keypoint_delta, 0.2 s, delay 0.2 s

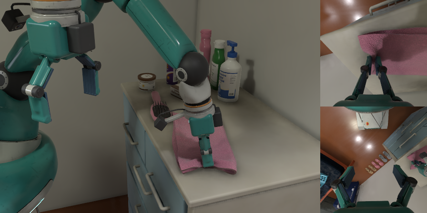R -135 209 438, 0 100 0, 46 0 89, 96. L 117 447 649, 21 98 0, 1 0 100, 9. Camera 1304, 0 43 90, 100 -1 0

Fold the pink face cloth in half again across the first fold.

R500500500 L500490508501501495501500504
